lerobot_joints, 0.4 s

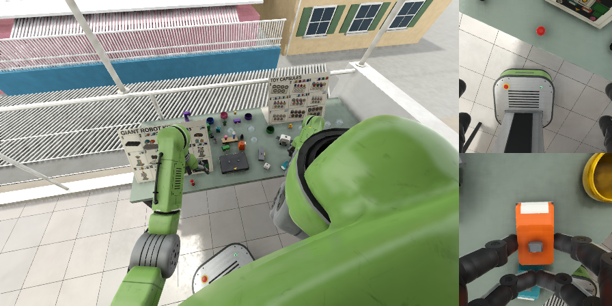R joints 61 19 40 25 149 100 -106, 332 -652 55, 0 -1 -100, -97 -25 0, 27, tips 18 -21 146, 18 22 146, -18 5 141, -18 -5 141. L joints -37 6 46 65 108 162 -125, 452 -80 212, 0 0 -100, 0 -100 0, 126, tips 18 74 147, 18 -74 147, -18 -74 147, -18 74 147. Torso joints 831. Base. Camera 93 -44 847, 48 -31 -82, -55 -84 0
{"right_j1.pos": 60.9, "right_j2.pos": 18.5, "right_j3.pos": 40.0, "right_j4.pos": 24.8, "right_j5.pos": 149.2, "right_j6.pos": 99.6, "right_j7.pos": -105.9, "right_grip.pos": 21, "right_thumb_x.pos": 18.4, "right_thumb_y.pos": -20.7, "right_thumb_z.pos": 146.0, "right_index_x.pos": 18.4, "right_index_y.pos": 21.9, "right_index_z.pos": 146.2, "right_middle_x.pos": -18.4, "right_middle_y.pos": 5.1, "right_middle_z.pos": 140.9, "right_ring_x.pos": -18.4, "right_ring_y.pos": -5.0, "right_ring_z.pos": 140.9, "left_j1.pos": -36.6, "left_j2.pos": 6.4, "left_j3.pos": 45.9, "left_j4.pos": 65.1, "left_j5.pos": 108.0, "left_j6.pos": 161.6, "left_j7.pos": -125.4, "left_grip.pos": 100, "left_thumb_x.pos": 18.4, "left_thumb_y.pos": 74.0, "left_thumb_z.pos": 146.6, "left_index_x.pos": 18.4, "left_index_y.pos": -74.1, "left_index_z.pos": 146.5, "left_middle_x.pos": -18.4, "left_middle_y.pos": -74.1, "left_middle_z.pos": 146.5, "left_ring_x.pos": -18.4, "left_ring_y.pos": 74.1, "left_ring_z.pos": 146.5, "t1.pos": 830.6, "forward.pos": 0.0, "left.pos": 0.0, "turn_left.pos": 0.0}

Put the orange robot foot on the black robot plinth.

{"right_j1.pos": 50.0, "right_j2.pos": 5.5, "right_j3.pos": 48.2, "right_j4.pos": 37.4, "right_j5.pos": 143.9, "right_j6.pos": 111.3, "right_j7.pos": -60.5, "right_grip.pos": 9, "right_thumb_x.pos": 18.4, "right_thumb_y.pos": 8.4, "right_thumb_z.pos": 132.4, "right_index_x.pos": 18.4, "right_index_y.pos": -19.1, "right_index_z.pos": 124.2, "right_middle_x.pos": -18.4, "right_middle_y.pos": -16.2, "right_middle_z.pos": 128.3, "right_ring_x.pos": -18.4, "right_ring_y.pos": 16.3, "right_ring_z.pos": 128.3, "left_j1.pos": -36.7, "left_j2.pos": 6.5, "left_j3.pos": 45.8, "left_j4.pos": 65.2, "left_j5.pos": 108.0, "left_j6.pos": 161.5, "left_j7.pos": -125.3, "left_grip.pos": 100, "left_thumb_x.pos": 18.4, "left_thumb_y.pos": 74.0, "left_thumb_z.pos": 146.6, "left_index_x.pos": 18.4, "left_index_y.pos": -74.1, "left_index_z.pos": 146.5, "left_middle_x.pos": -18.4, "left_middle_y.pos": -74.1, "left_middle_z.pos": 146.5, "left_ring_x.pos": -18.4, "left_ring_y.pos": 74.1, "left_ring_z.pos": 146.5, "t1.pos": 830.6, "forward.pos": 0.0, "left.pos": 0.0, "turn_left.pos": 0.0}
